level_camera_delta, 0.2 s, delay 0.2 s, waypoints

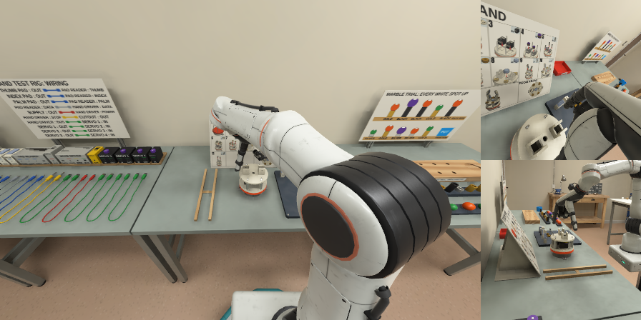R 60 457 564, 0 100 0, 86 0 51, 99, tips 21 -15 175, 21 148 176, 8 62 106, -14 56 99, -30 55 86. Base. Camera 620, 0 62 78, 100 0 0

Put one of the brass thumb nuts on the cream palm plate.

R508498499500499500487t500510501i500487502m500500499r500500496l500500501 B500500500
